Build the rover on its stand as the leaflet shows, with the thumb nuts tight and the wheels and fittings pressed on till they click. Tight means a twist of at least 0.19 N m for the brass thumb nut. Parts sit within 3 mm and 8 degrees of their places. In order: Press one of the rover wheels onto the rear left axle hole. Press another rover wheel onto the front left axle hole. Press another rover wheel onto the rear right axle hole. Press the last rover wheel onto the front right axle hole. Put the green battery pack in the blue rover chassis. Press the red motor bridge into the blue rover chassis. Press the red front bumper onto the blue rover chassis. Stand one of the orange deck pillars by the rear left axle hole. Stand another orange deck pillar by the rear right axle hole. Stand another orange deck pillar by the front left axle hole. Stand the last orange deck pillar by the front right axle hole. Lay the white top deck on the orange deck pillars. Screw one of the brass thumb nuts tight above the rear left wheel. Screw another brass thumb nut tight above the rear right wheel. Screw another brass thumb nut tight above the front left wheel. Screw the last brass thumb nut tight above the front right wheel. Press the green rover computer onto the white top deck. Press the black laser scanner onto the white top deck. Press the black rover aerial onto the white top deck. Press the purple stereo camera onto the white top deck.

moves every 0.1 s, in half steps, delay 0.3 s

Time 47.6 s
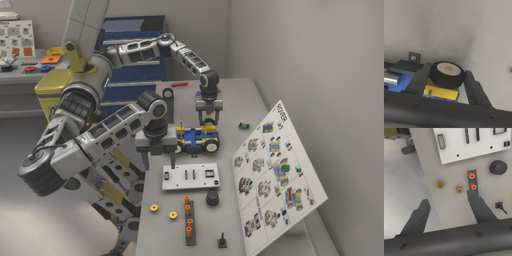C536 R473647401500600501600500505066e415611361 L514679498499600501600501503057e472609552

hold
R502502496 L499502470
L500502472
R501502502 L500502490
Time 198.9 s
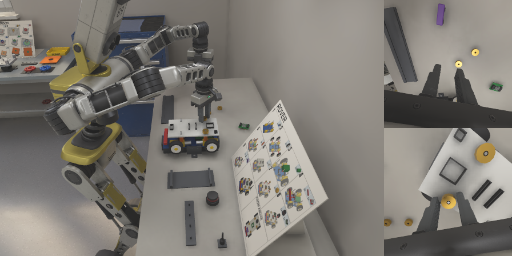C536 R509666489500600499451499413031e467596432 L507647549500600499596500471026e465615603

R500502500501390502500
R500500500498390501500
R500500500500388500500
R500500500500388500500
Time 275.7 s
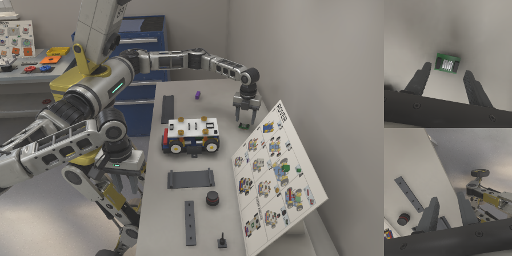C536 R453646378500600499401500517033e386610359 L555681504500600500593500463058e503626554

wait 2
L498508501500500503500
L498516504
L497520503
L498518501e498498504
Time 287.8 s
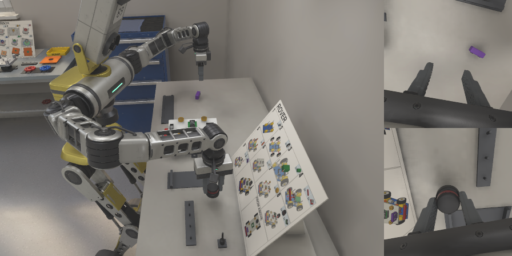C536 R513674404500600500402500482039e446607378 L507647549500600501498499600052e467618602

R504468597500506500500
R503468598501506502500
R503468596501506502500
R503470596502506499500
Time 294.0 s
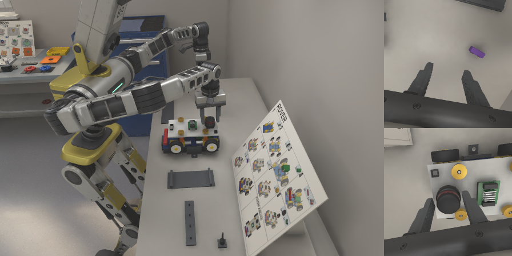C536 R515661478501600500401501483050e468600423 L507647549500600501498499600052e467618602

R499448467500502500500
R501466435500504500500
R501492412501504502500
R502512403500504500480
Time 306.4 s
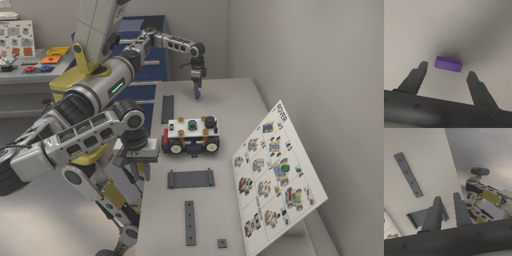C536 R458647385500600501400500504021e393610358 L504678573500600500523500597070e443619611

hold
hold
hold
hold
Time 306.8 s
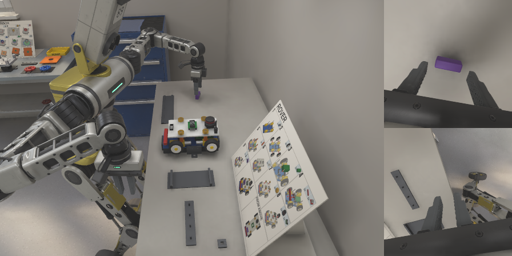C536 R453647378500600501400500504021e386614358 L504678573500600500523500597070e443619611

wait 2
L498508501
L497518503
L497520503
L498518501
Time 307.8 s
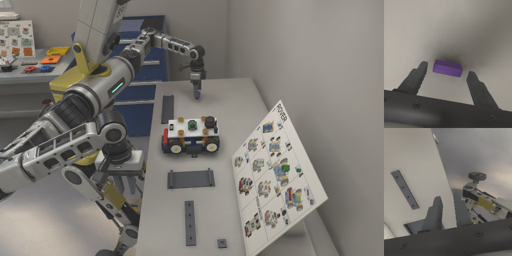C536 R453647378500600500400500504021e387614358 L504682574500600500523500597070e443619611

hold
L500502500
L500500500501500502460
L500500500501500502460
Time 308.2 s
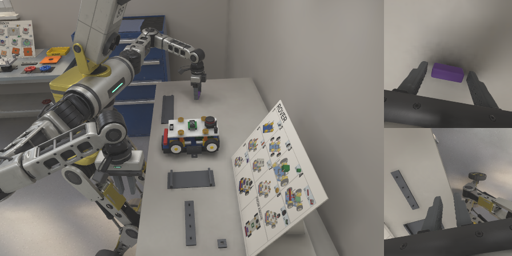C536 R453647378500600500400500504021e387614358 L504686574500600500523500597070e443619611

L500500500500500500460
L500500500500500500490
L500500500500500500490
L502500499500500500490
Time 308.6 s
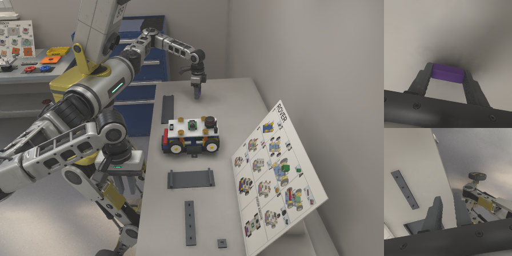C536 R453647378500600500400500504021e387614358 L504686574499600500523500597051e443619611

hold
L500500500
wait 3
L505470493500506500500
L516444482500516500500
L540450460500538500500
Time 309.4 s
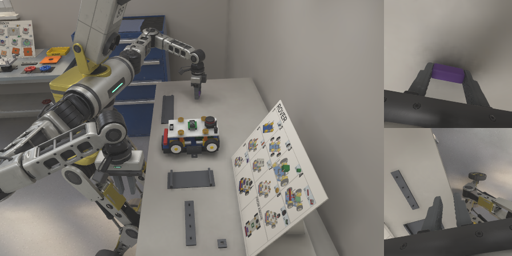C536 R453647378500600500400500504021e387614358 L504686574499600500523500597051e444619611

L563466438500558500500
L570474428500568500500
L565476424500570500500
L544476423499570498500
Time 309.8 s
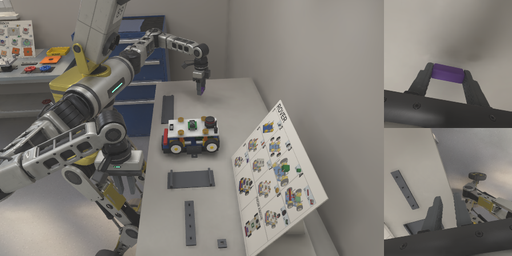C536 R453647378500600500400500504021e387614358 L512676565500600500549500587051e455620608

L519474422499572498500
L489476419502572499500e546494471
L465476415502570499500
L449476415499570498500
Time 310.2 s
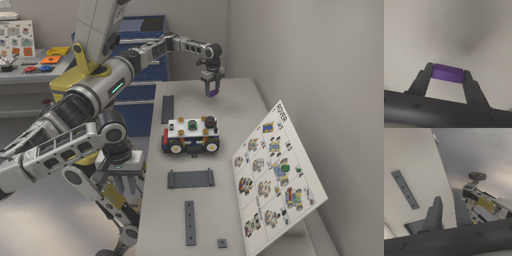C536 R453647378500600500400500504021e387614358 L522670548500600500587500548051e472622599

L442478416498570501500
R500500500 L441476414498570501500
Re498500501 L439476413500570500500e546488452
L439476413500570500500
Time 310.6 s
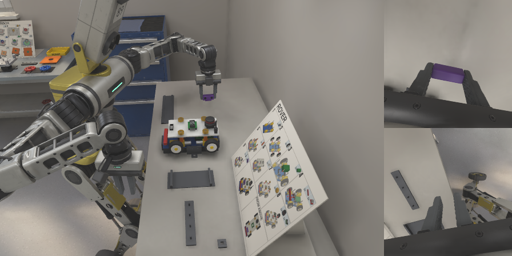C536 R453647378500600500400500504021e386613358 L512665529501600500600499495051e480621593

L441476414500570503500
L441478414500570503500
L441480414500568500500
L439482415499568498500
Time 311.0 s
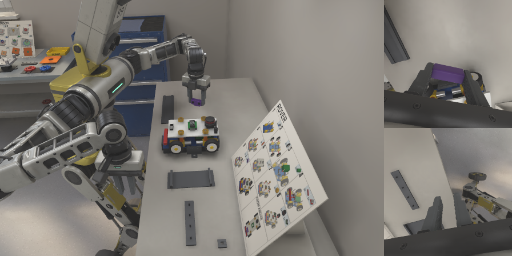C536 R453647378500600500400500504021e386613358 L499660510500600500583500444051e492619580

L439486415498570501500e536486404
L441492414498570501500e528484398
L444500419500566500500
L459516440500548500500
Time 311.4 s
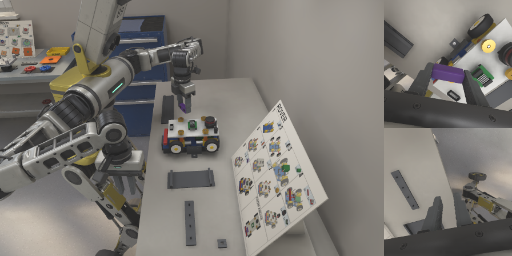C536 R453647378500600500400500504021e386613358 L487656493501600500548500412051e500617565

L477528465498528501500
L490522485498512501500
hold
hold
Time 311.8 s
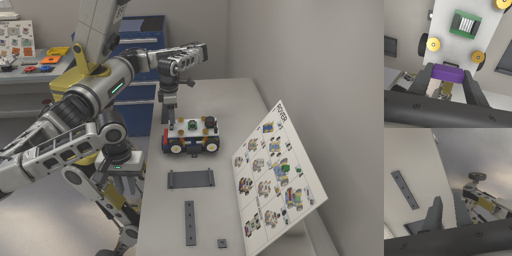C536 R453647378500600500400500504021e386613358 L476659477500600500505500400051e505616542

L500500500500500500500
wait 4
L498502501
L500510503500500503500
L501518502
L500522500
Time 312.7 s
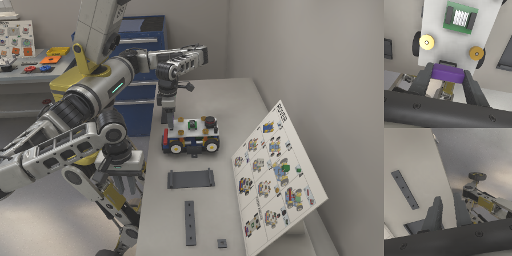C536 R453647378500600500400500504021e386613358 L476660476500600500503500400051e505617541

L498526501
L498528501
hold
L498520501
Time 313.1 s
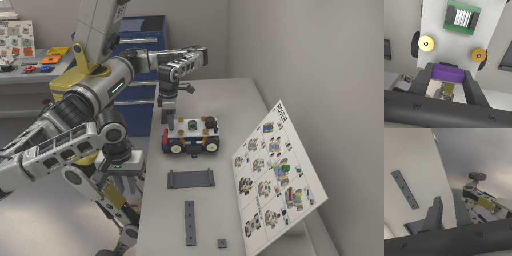C536 R453647378500600500400500504021e386613358 L476662476499600500503500400051e505619542

hold
L498518501
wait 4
L500502500
L498502501500500503511
hold
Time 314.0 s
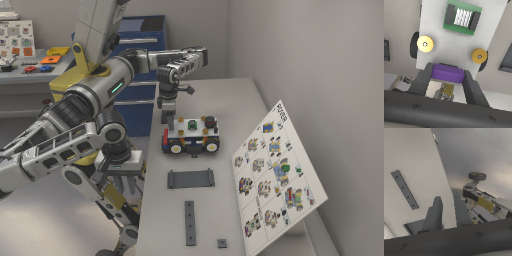C536 R453647378500600500400500504021e386613358 L476663476500600500503500400051e505619542

hold
hold
L500496500
L500472500
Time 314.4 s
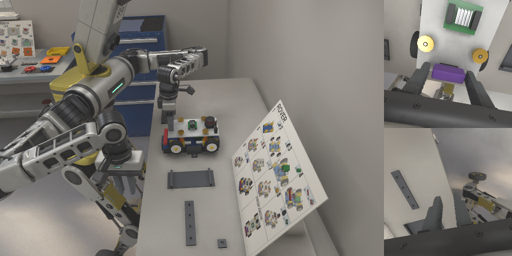C536 R453647378500600500400500504021e386613358 L476663476499600499503499400062e505620542

L503446503
L512434521e493444526
L521436545e487442554
L530460569e483476578
L536488586502500499540e478504597
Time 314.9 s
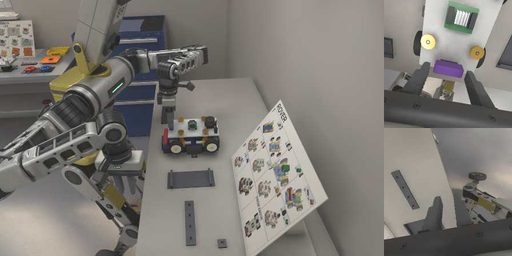C536 R453647378500600500400500504021e386613358 L476655477499600499503500400062e504612544

L540500591502500499540e466498607
L540500591501500502527e458502606
L539498589e453512597
L539500589
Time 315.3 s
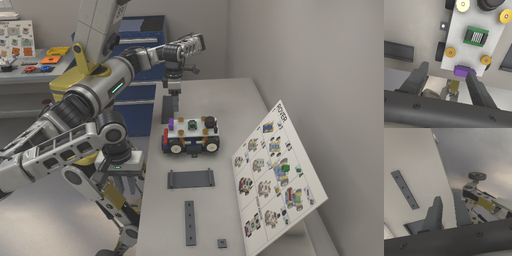C536 R453647378500600500400500504021e386613358 L483648494499600500503500400097e498609565

L540500591
L540498591
L540498591
L540500591
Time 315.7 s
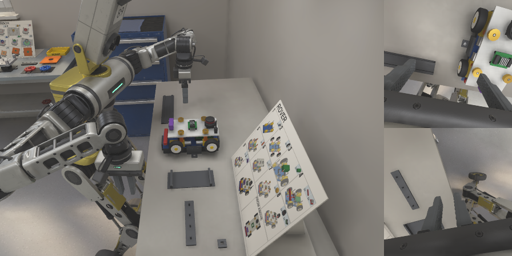C536 R453647378500600500400500504021e386613358 L491648511499600499503499400110e490612581

L539500589
L539500587
L534498573
L524498555
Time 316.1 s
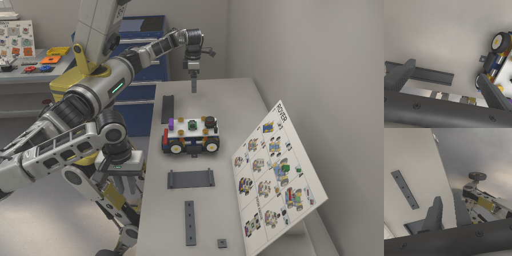C536 R453647378500600500400500504021e386613358 L501648534498600500503500400110e473617598

L513500528
L505502509
hold
hold
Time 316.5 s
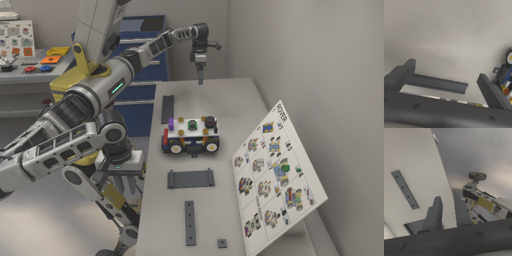C536 R453647378500600500400500504021e386613358 L507647549498600500503500400110e467618602

hold
hold
hold
hold
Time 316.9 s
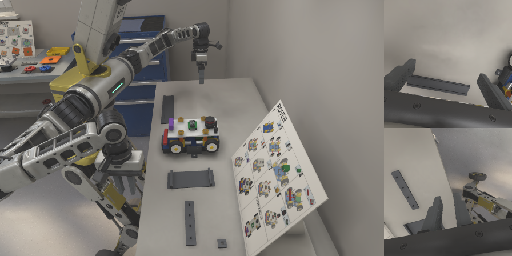C536 R453647378500600500400500504021e386613358 L507648549499600500503500400110e467618602

hold
hold
hold
hold
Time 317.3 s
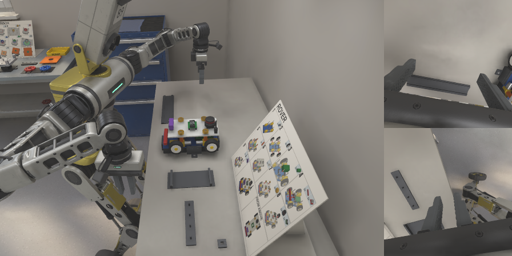C536 R453647378500600500400500504021e386613358 L507648549499600500503500400110e467618602

hold
hold
hold
hold
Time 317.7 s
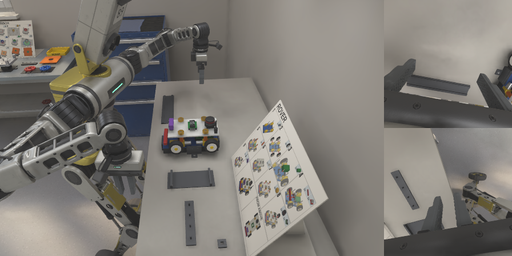C536 R453647378500600500400500504021e386613358 L507647549499600500503500400110e467618602

done
